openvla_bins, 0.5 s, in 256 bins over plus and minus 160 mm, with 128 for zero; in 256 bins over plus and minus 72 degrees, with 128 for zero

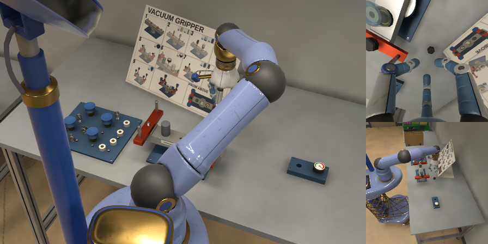R 124 -58 1510, -1 73 68, 34 -64 69, 37, tips 0 -26 147, 23 13 147, -23 13 146. Base. Camera 1145, 1 -73 -68

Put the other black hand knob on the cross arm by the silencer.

129 140 150 128 102 104 71 128 128 128 130 129 128 127 129 128 128 128 128
